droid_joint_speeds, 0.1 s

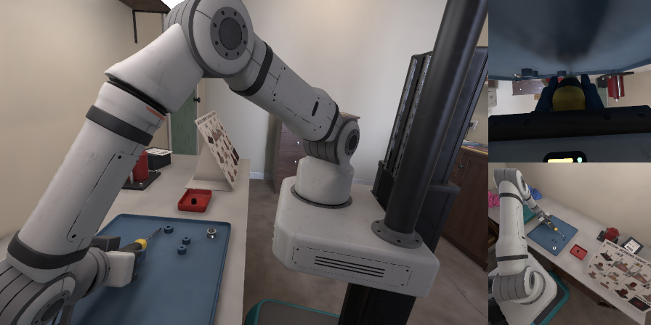R joints -52 60 87 -39 85 -23, 453 283 822, 13 -86 -50, 99 15 0, 32. Torso joints 484. Base. Camera 156 613 1164, 19 -93 -31, -97 -22 6

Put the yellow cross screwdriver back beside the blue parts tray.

[-0.01, 0.07, -0.06, 0.00, -0.01, 0.01, 0.72, 0.000, 0.000, 0.000, 0.00]
